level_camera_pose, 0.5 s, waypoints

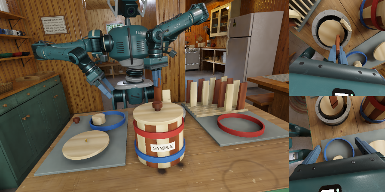R -175 201 699, 54 84 6, 11 0 -99, 110. L 46 180 708, 0 100 -1, -76 0 -65, 8. Base. Camera 372, -2 32 95, 100 8 0
R456550425554584506511500401110 L512545427500600499424500435008 B500500500

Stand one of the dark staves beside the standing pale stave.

L505545419500600499454499411000
